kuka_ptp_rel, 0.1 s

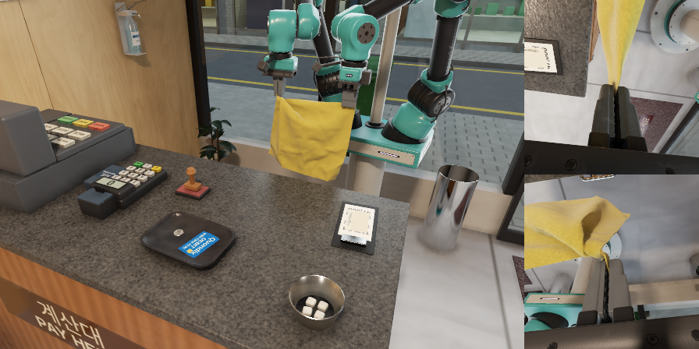R joints -22 26 98 -21 65 20, 587 -149 1114, 1 0 -100, 21 -98 1, 2. L joints -29 28 98 -19 65 -43, 574 74 1113, 1 0 -100, -99 -14 -1, 2. Camera 1500 394 1423, -72 -48 -50, -55 83 -1

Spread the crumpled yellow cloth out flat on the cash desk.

R: PTP_REL {A1 -0.25, A2 0.23, A3 -0.27, A4 0.25, A5 0.15, A6 10.81}
R: GRIP(0.0)
L: GRIP(0.0)
